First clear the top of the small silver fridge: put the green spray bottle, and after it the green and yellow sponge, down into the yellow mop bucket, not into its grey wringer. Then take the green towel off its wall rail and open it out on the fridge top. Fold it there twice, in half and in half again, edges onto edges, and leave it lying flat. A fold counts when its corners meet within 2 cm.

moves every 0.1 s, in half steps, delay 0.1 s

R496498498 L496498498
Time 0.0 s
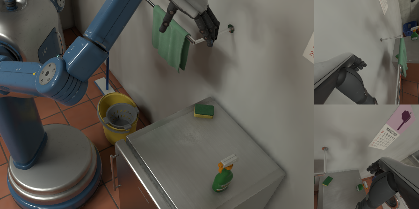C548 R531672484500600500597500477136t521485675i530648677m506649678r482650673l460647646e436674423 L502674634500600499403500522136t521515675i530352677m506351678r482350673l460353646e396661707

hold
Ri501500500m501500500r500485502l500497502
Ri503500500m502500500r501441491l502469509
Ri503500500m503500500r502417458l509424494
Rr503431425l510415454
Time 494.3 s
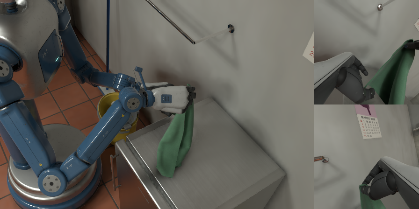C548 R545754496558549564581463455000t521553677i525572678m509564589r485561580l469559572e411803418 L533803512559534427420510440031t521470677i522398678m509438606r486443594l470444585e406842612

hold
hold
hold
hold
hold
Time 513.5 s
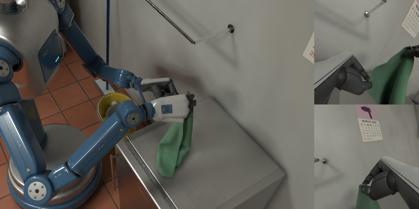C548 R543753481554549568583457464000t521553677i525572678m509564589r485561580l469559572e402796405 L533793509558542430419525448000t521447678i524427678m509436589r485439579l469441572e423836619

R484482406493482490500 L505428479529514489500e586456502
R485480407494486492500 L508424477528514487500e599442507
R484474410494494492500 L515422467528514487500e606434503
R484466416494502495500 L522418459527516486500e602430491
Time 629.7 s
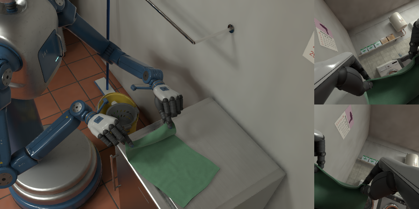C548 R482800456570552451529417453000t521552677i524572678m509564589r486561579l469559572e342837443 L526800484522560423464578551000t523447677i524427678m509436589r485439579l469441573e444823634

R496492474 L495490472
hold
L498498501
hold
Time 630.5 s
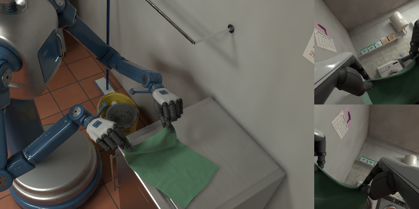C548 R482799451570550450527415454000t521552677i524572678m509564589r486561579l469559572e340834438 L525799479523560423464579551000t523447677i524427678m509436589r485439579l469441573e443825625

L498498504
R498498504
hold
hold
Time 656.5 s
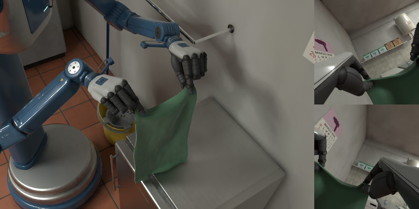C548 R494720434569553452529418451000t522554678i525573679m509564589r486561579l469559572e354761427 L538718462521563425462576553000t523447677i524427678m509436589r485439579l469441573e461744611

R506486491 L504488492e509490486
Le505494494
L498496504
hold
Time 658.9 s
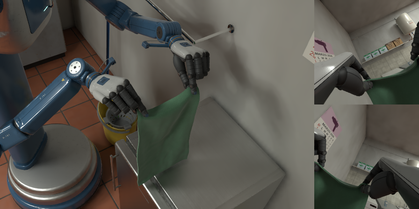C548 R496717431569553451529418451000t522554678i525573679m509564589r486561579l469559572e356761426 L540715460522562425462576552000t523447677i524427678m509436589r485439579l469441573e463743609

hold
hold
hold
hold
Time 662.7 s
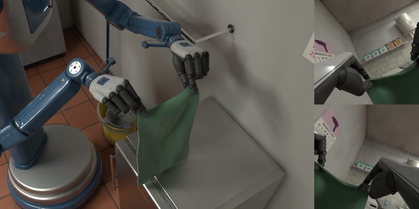C548 R495717432569553451529418451000t522554678i525573679m509564589r486561579l469559572e355761426 L539715460522562425462576552000t523447677i524427678m509436589r485439579l469441573e463743610

R484516529 L483516527
R484520529 L483518527500502500500
R484522529 L481520528
R481522528 L481522528
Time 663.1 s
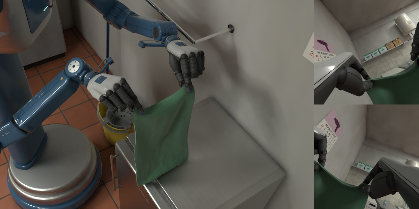C548 R492722438569552450528417452000t522554678i525573679m509564589r486561579l469559572e352763430 L536720466523562425463577552000t523447677i524427678m509436589r485439579l469441573e460746615

R481522531501500502500e491508514 L479524530501502502500
R481522531 L481522531
R479524530503500500500 L478524531
R477530534504498502500 L475528533502502503500
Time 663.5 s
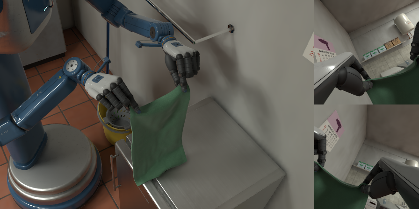C548 R489726443569553450529417452000t522554678i525573679m509564589r486561579l469559572e349765434 L533724471522563425462576553000t523447677i524427678m509436589r485439579l469441573e456748622

R475532538 L475532538
R474534539502498503500 L474534539504502502500
R472538540e478508521 L474538539504502502500
R474540539504500502500e478506518 L472540540504502502500
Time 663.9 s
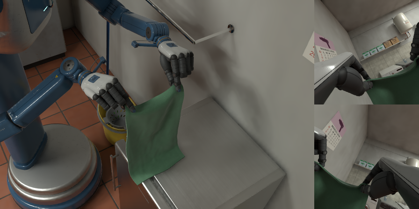C548 R484734451569555453531419450000t522554678i525573679m509564589r486561579l469559572e343767438 L527732479521565427462574555000t523447677i524427678m509436589r485439579l469441573e452750630

R474542539505498504500e476506522 L472542540504502502500
R472542540505498504500e475506523 L470542541505502504500
R472546543505498504500e473506524 L470544541
R470546541505498504500e473506524 L472546543504502505500
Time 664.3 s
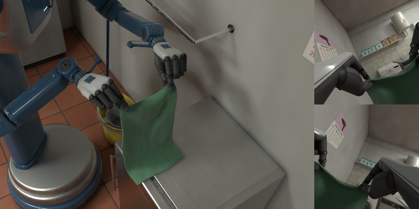C548 R478743459568558455532421448000t522554678i525573679m509564589r486561579l469559572e337768442 L522741487519567428461572557000t523447677i524427678m509436589r485439579l469441573e447752639

R472548543505498504500e473506524 L470548541504502505500
R472548540505498504500e475504523 L470548541505502504500
R474550539508498504500e476502522 L472550540
R473548537508498504500e478502521 L473548537505502504500
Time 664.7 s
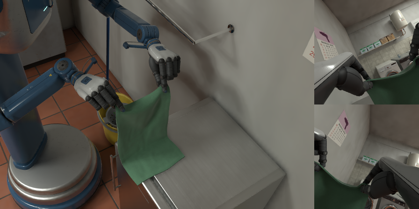C548 R473752466568560458535423446000t522554678i525573679m509564589r486561579l469559572e330769447 L517750495517569430460570559000t523447677i524427678m509436589r485439579l469441573e441752649

R473550537506498505500e478502521 L473550537506502505500
R473550537506498505500e480502520 L473548537505502504500
R474552536507498507500e480500520 L473552537505502504500
R474550536509498506500e478500518 L474552536505502504500
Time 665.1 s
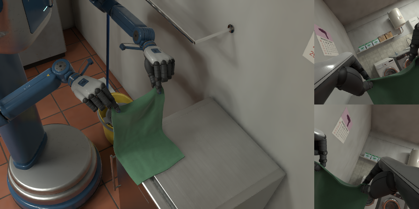C548 R468764475566565462538427443000t522554678i525573679m509564589r486561579l469559572e325769451 L511762503515572432459567562000t523447677i524427678m509436589r485439579l469441573e437751658

R476548535509498506500e480498517 L476548535505502504500
R478544531506498505500e483500515 L476544532505502504500
R482534526505498504500 L480534524505500504500
R488520514 L488520514
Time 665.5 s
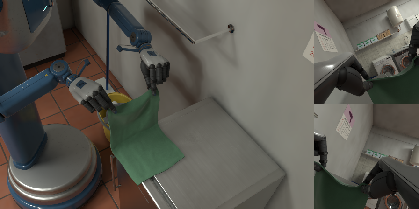C548 R463774482565568466541432440000t522554678i525573679m509564589r486561579l469559572e320768454 L507772510513574434457564564000t523447677i524427678m509436589r485439579l469441573e434748665

R494506505
hold
hold
hold
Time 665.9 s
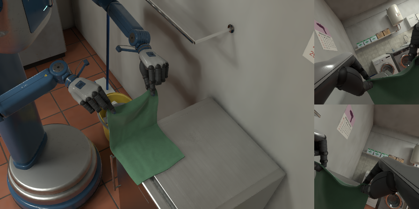C548 R462776483564569467542432439000t522554678i525573679m509564589r486561579l469559572e319768455 L506774512512575435457563564000t523447677i524427678m509436589r485439579l469441573e433748667

R497498500
R496498498 L496496498
R496500495
L498498497
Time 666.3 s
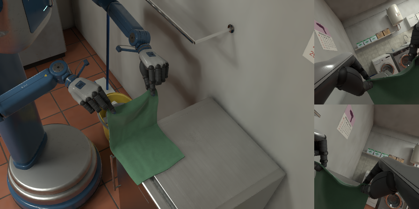C548 R462776483564569467542433439000t522554678i525573679m509564589r486561579l469559572e319768455 L506774511512575435457563565000t523447677i524427678m509436589r485439579l469441573e433748667

hold
hold
hold
hold
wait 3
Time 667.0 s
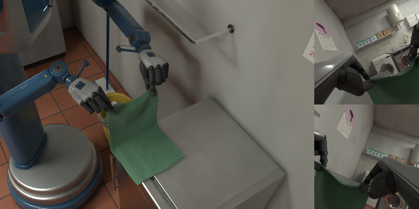C548 R462776483564569467542433439000t522554678i525573679m509564589r486561579l469559572e318768455 L506774511512575435457563565000t523447677i524427678m509436589r485439579l469441573e433748666

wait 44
R498482501 L497482500503502500500
R498466501 L499466498504500502500
R498456501 L500454500505500504500
R497456500 L497454500508500504500
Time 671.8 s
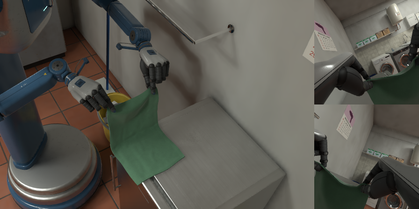C548 R462772483564570467542433439000t522554678i525573679m509564589r486561579l469559572e319768456 L506770511511576436456561566000t523447677i524427678m509436589r485439579l469441573e433748666

R499454498500500500500e514504499 L502452499508500504500
R499454498e516504498 L499454496508500504500
R499460498e516506501 L500458497505500504500
R498466501500498500500 L499462498505500504500
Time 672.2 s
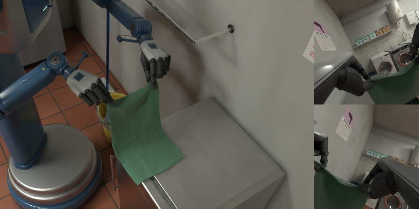C548 R462763483564570467542433439000t522554678i525573679m509564589r486561579l469559572e321769456 L506762511509580440454556569000t523447677i524427678m509436589r485439579l469441573e435748664

R498478501 L498476501
R497488500500500500500
hold
hold
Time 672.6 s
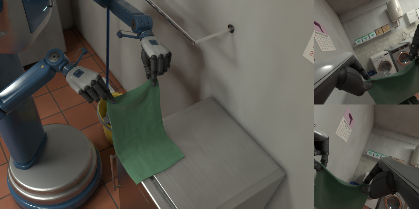C548 R462760483564570468543433439000t522554678i525573679m509564589r486561579l469559572e322770457 L506758511508581442453554570000t523447677i524427678m509436589r485439579l469441573e437748663

hold
hold
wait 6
R493500510 L491498509
R487504519502500499500 L486502518
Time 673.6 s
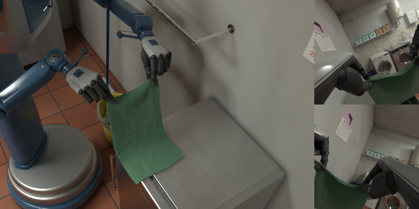C548 R462760483564570468543433439000t522554678i525573679m509564589r486561579l469559572e322770457 L506758511508581442454555570000t523447677i524427678m509436589r485439579l469441573e437748663

R488518518 L487518517
R491532509503500500500 L494534509
R497544500 L497544500503502500500
R499546496504500502500 L500544497
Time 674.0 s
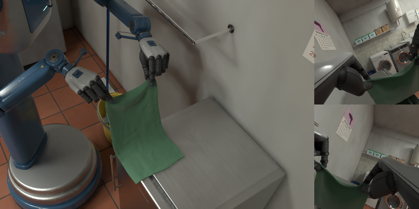C548 R461764486564570468542434438000t522554678i525573679m509564589r486561579l469559572e320770459 L505763514508581442454555570000t523447677i524427678m509436589r485439579l469441573e434747666

R500544497e500498493 L499542496503500500500
R499534498504500502500e501498492 L498536497
R497520500 L497518500
hold
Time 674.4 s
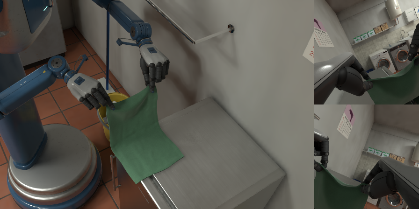C548 R461773486563572470543436437000t521554678i525573679m509564589r486561579l469559572e319769457 L505771513507582443454553571000t523447677i524427678m509436589r485439579l469441573e434748665

L496498501
hold
hold
hold
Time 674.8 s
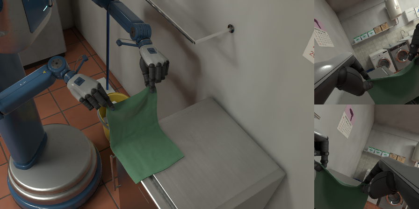C548 R461773486563572470543436437000t521554678i525573679m509564589r486561579l469559572e318769457 L505772514507582443454553571000t523447677i524427678m509436589r485439579l469441573e433748665

hold
hold
hold
hold
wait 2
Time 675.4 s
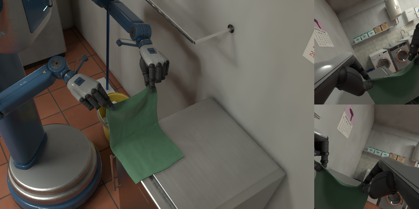C548 R461773486563572470543436437000t521554678i525573679m509564589r486561579l469559572e318769457 L505772514507582443454553571000t523447677i524427678m509436589r485439579l469441573e433748665

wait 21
R509508481505500504500 L509506481502500503500
R520518463511502509500 L522518462506500505500
R531524448515502511500 L533526447510502507500
R535528443517502513500 L537530441513502508500e542512425
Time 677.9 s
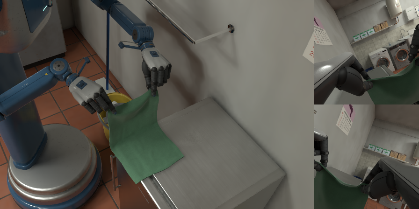C548 R463775483561574472545439434000t521554678i525573678m509564589r486561579l469559572e320769456 L507774511505583444453551572000t523447677i524427678m509436589r485439579l469441573e436749661

R534530441519500513500 L537530441513500508500
R532530442519500513500e531498465 L531532443513500508500
R530530446517502513500e533496467 L531532448512500506500
R528532450515502511500e532498472 L529532452514500505500
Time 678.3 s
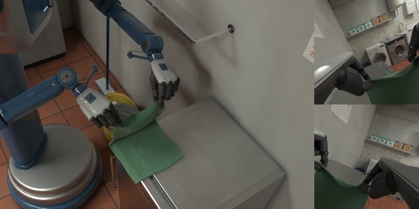C548 R471783471553583482549453427000t521554678i525573678m509564589r486561579l469559572e325769450 L514781499499588452451541576000t523447677i524427678m509436589r485439579l469441573e445751646

R524528458514502509500e526498478 L525528460512498506500
R518524467510502507500e522498482 L520524466511498505500
R518520470509502506500e522498482 L519522472510498503500
R518524470510500507500 L519524469510500503500
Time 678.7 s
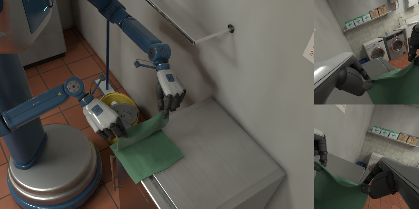C548 R476790462547588491551464422000t521554678i525573678m509564589r486561579l469559572e329768445 L520788489494591460449532580000t523447677i524427678m509436589r485439579l469441573e451750633

R521532465514500509500 L521534465512500506500
R527536458514502509500 L527536458513498508500
R524540458514502509500 L525538460513498508500
R520538463514500509500 L523538464514500505500
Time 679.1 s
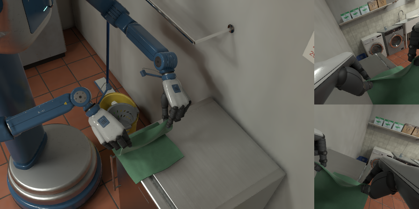C548 R481798454541591499552475418000t521554678i525573678m509564589r486561579l469559572e333767442 L525796482488594468447522582000t523448677i524427678m509436589r485439579l469441573e456748621

R518536467513500508500 L519536469512500503500
R518536470513500508500e527492476 L518536470511498505500
R516538471513500508500 L517538473511498505500
R517538473512500506500 L516540474511500505500
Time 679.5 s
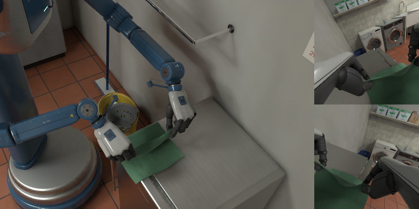C548 R485806448535593508554487417000t521554678i525573678m509564589r486561579l469559572e337766438 L529804475483596476446512584000t523448677i524427678m509436589r485439579l469441573e461745608

R514534478509500506500 L515534477510500503500
R510528483506500505500 L512528482507498503500
R508524487505500504500 L508524487506498501500
R508522487504500502500 L507524490506498501500
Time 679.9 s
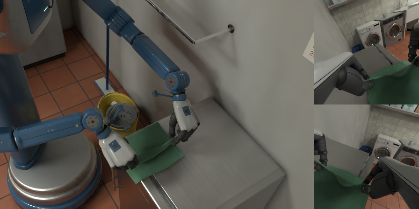C548 R488814443531594514554495416000t521554678i525573678m509564589r486561579l469559572e341765435 L533812470480596482446505584000t523448677i524427678m509436589r485439579l469441573e463741596

R508524487504500502500 L506524488
R508524487502500503500 L508524487503500500500
R506524488504500502500e517498493 L506524488503500500500
R506520488e517498493 L507520490504500502500
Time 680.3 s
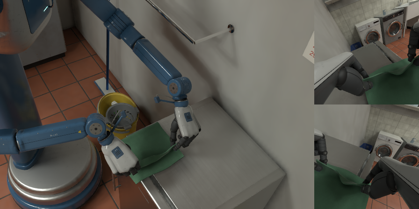C548 R490819441529594517554499416000t521554678i525573678m509564589r486561579l469559572e343765434 L534818467478596484446501584000t523448677i524427678m509436589r485439579l469441573e464739588

R503512493501500502500 L502512496
L500502500
hold
R498496504 L498494504500498497500
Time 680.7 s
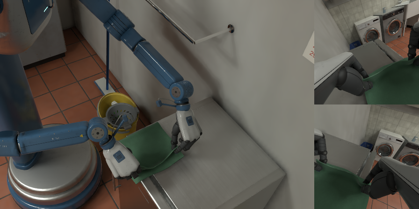C548 R491822439528594519555500416000t521554678i525573678m509564589r486561579l469559572e344765433 L535821466477596486446499584000t523448677i524427678m509436589r485439579l469441573e464737583

hold
hold
hold
hold
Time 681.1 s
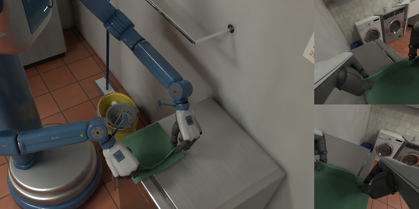C548 R491822439528594518554500416000t521554678i525573678m509564589r486561579l469559572e344765433 L535820466478597486445500584000t523448677i524427678m509436589r485439579l469441573e464738583

R500496503
R501496504 L499496506
hold
hold
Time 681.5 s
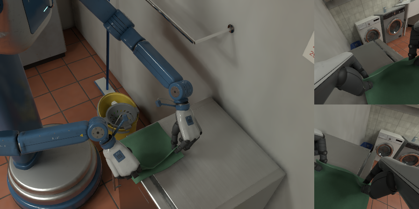C548 R491822439528594518555500416000t521554678i525573678m509564589r486561579l469559572e344765433 L535820466478597486445500584000t523448677i524427678m509436589r485439579l469441573e464738584

L497498502
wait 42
R499498498 L497496500
R497498492 L496498498
R497500490 L496498495
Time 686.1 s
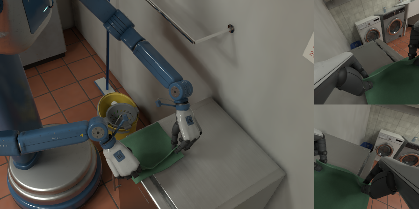C548 R491822439528594518555500416000t521554678i525573678m509564589r486561579l469559572e345765433 L535820466478597486445500584000t523448677i524427678m509436589r485439579l469441573e464738583

R497500490 L495500496
hold
hold
hold
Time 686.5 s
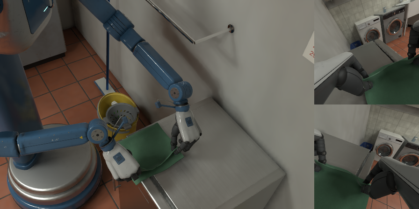C548 R491822437528594518555500416000t521554678i525573678m509564589r486561579l469559572e344764432 L535821465478597486445500584000t523448677i524427678m509436589r485439579l469441573e464738582

L500496503
hold
hold
hold
hold
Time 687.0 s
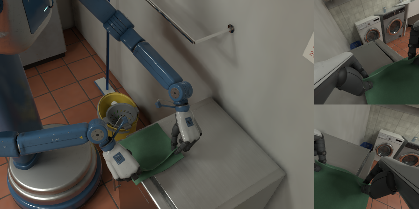C548 R491822437528594518554500416000t521554678i525573678m509564589r486561579l469559572e344764432 L535821465478597486445500584000t523448677i524427678m509436589r485439579l469441573e464737582

hold
L498496504i505528488
R498496501t502525490i503477490m500499502r500499501l501499502 L498494504t500476491i504523490m500501502r500500501l500500501
R498494501t501505496i499503499m500499508r500496504l501499504 L497492502t499495497i501501498m500503506r501504504l502503504
R498492501t500486499i496519500m500498515r500495509l501499507 L497492502t497512499i498489498m500500511r501505509l502504508
R500490503t499482500i495522501r500498508l501497510 L497490502t496517500i495477501m500498511r500502508l501502506
R500490503t500481501i497520500m500500503r500500506 L498490504t497520501i495474500m500500508r500500505l500501504
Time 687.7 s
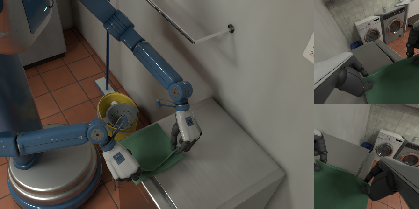C548 R491822437528594518554500416000t522552676i524578678m509562597r486557584l469558576e344764432 L535820465478597486445500584000t523448675i525424677m509438595r486443584l470444577e464738582

R498488504t500492500m500500503r500500503 L497488502t499509501i497485501m500502506r500500503l500500503
R497486502t500505500i499496499r500500503l500500502 L497486502t500496500i499502499r500500503
R498480501t500504500i500497500r500500503 L497478502t501496500i501504500m500500502r500500503l500500503
R498472501t500499500i500501500 L500470503t501500500i501500500r500500503
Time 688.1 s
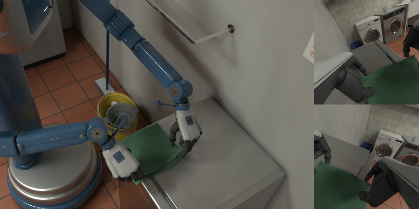C548 R491820437528594518554500416021t522536677i521596678m509562605r486557591l470555584e344764432 L535819465478597486445500584023t521465677i521402678m509439605r486443591l470445582e464738583

R498458501t500492500i500508500 L500456503t500507500i500494500
R498446504t500499500i500501500e513492483 L500444503t500502500i500499500
R498438501t500499500i500501500e516490481 L500438503t500503500i500497500
R500442503500500500500t500497500i500503500e515492484 L497442502t500505500i500495500
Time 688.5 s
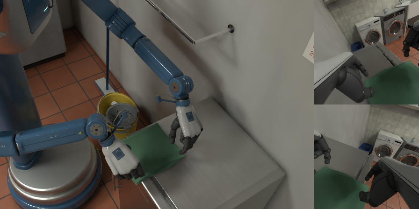C548 R491814437528594518554500416025t521534677i522599678m509562606r486557593l470556585e345763430 L535812465478597486445500584025t521466677i522401678m509438606r486443593l469445584e466737587

R500462503t500492500i500508500 L497462502t500506500i499493500
hold
Lt500502500
hold
